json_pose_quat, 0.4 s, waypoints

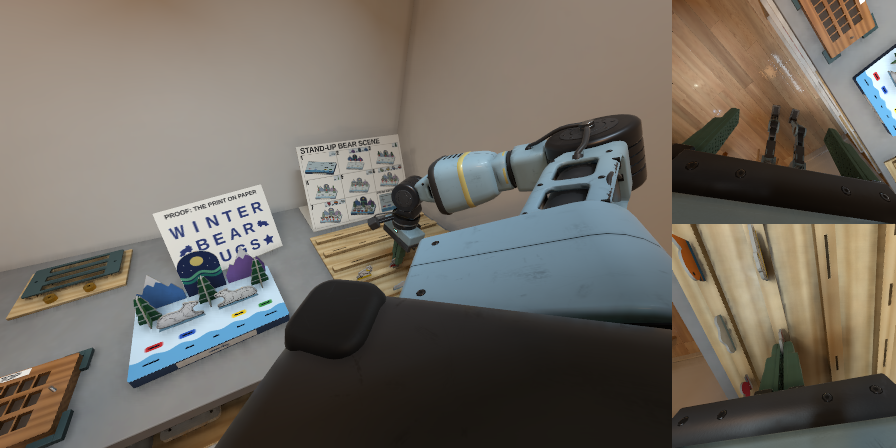R 205 -646 52, 1 0 -100, 77 -64 1, 2. L 494 124 331, 0 0 -100, 0 -100 0, 110. Base. Head -63 34. Camera 117 -80 540, 37 -74 -56, -89 -45 0
{"right": {"position": [0.205, -0.646, 0.052], "rotation": [0.001, 0.905, 0.426, 0.006], "gripper": 0.002}, "left": {"position": [0.494, 0.124, 0.331], "rotation": [0.000, 1.000, 0.000, 0.001], "gripper": 0.110}, "base": [0.000, 0.000, 0.000], "head": [-1.107, 0.594]}

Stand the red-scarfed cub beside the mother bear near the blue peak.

{"right": {"position": [0.242, -0.617, 0.090], "rotation": [-0.002, 0.903, 0.429, 0.006], "gripper": 0.000}, "left": {"position": [0.494, 0.125, 0.331]}}
